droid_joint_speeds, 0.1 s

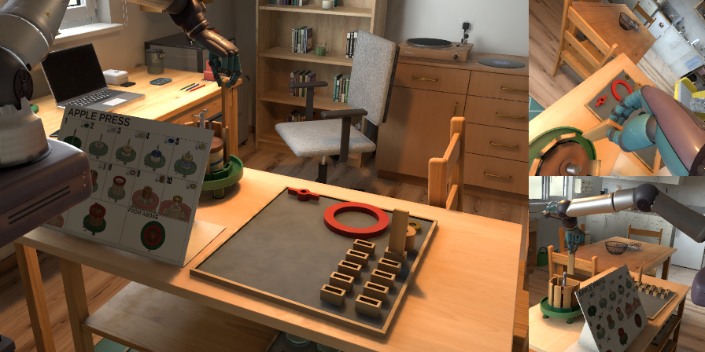R joints -21 67 -29 41 -12 72 91, 745 11 305, 1 -2 -100, 21 -98 2, 7, tips 15 35 124, 23 57 126, 7 58 125, -10 41 64, -22 39 58. Torso joints 841. Base. Camera -425 -663 651, 82 39 -41, 43 -90 1

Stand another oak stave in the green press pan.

[0.02, 0.19, -0.01, -0.16, 0.00, 0.10, 0.09, 1.00, 0.000, 0.000, 0.000, 0.000, 0.000, 0.000, 0.000, 0.000, 0.000, 0.000, 0.000, 0.000, 0.000, 0.000, 0.000, 0.000, 0.000, 0.000, 0.00]
